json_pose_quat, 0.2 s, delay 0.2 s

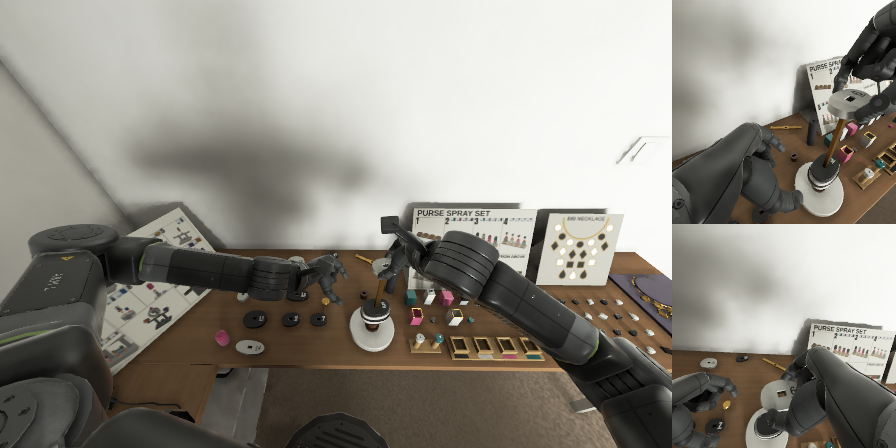R 413 -4 1088, 6 43 -90, 99 -13 0, 29, tips 16 15 124, 15 73 125, 7 45 63, -10 42 56, -22 41 51. L 388 93 993, 4 -54 -84, -100 -7 0, 41, tips 15 -8 124, 15 -85 126, 6 -43 75, -10 -40 66, -22 -39 59. Base. Head 15 42. Camera 73 24 1494, 72 19 -66, 26 -97 0
{"right": {"position": [0.413, -0.004, 1.088], "rotation": [0.146, -0.733, -0.643, -0.167], "gripper": 0.029, "thumb": [0.016, 0.015, 0.124], "index": [0.015, 0.073, 0.125], "middle": [0.007, 0.045, 0.063], "ring": [-0.010, 0.042, 0.056], "little": [-0.022, 0.041, 0.051]}, "left": {"position": [0.388, 0.093, 0.993], "rotation": [0.190, 0.702, -0.655, 0.206], "gripper": 0.041, "thumb": [0.015, -0.008, 0.124], "index": [0.015, -0.085, 0.126], "middle": [0.006, -0.043, 0.075], "ring": [-0.010, -0.040, 0.066], "little": [-0.022, -0.039, 0.059]}, "base": [0.000, 0.000, 0.000], "head": [0.264, 0.724]}

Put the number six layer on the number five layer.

{"right": {"position": [0.412, -0.004, 1.074], "rotation": [0.147, -0.733, -0.643, -0.167], "gripper": 0.014, "thumb": [0.016, 0.035, 0.121], "index": [0.017, 0.052, 0.120], "little": [-0.021, 0.041, 0.051]}, "left": {"position": [0.387, 0.093, 0.993], "middle": [0.006, -0.043, 0.074], "little": [-0.021, -0.039, 0.059]}, "base": [0.000, 0.000, -0.001], "head": [0.266, 0.724]}
